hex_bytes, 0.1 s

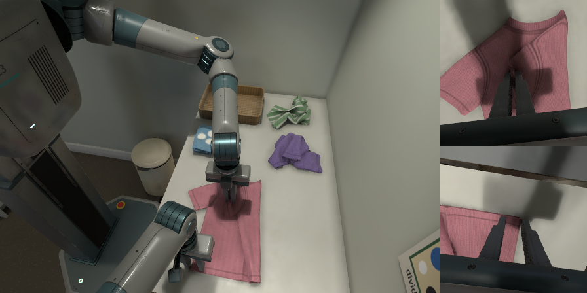R -78 744 230, 7 100 -1, -98 7 19, 30. L 29 755 447, 7 100 -1, 98 -7 -20, 7. Base. Camera 772, -1 74 67, 100 1 0

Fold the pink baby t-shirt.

800800800800800800C437F881F7F7800800800FBF800800800
